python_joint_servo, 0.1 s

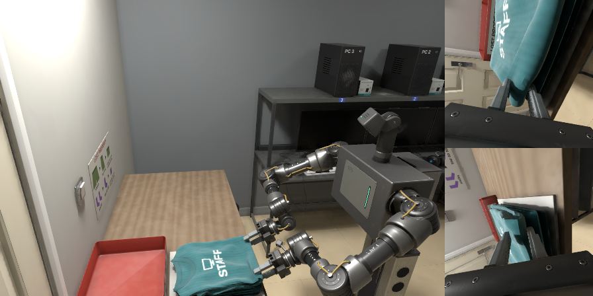R joints 61 20 -91 111 -70 -92 72, 560 -106 77, 88 0 -47, -47 1 -88, 31. L joints 63 18 -94 109 -70 -91 -107, 563 94 76, 88 -1 -47, -47 1 -88, 32. Torso joints 751. Base. Camera 879 969 1025, -16 -91 -39, -99 16 2
right.servo_j([1.062, 0.354, -1.596, 1.932, -1.222, -1.602, 1.252])
right.gripper.move(0.031)
left.servo_j([1.093, 0.322, -1.635, 1.905, -1.218, -1.581, -1.869])
left.gripper.move(0.032)
torso.move(0.751)
base.move(0.000, 0.000, 0.000)

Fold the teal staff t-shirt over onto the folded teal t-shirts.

right.servo_j([1.015, 0.372, -1.557, 1.968, -1.179, -1.639, 1.173])
left.servo_j([1.035, 0.341, -1.578, 1.942, -1.195, -1.625, -1.947])
base.move(0.000, 0.000, -0.001)
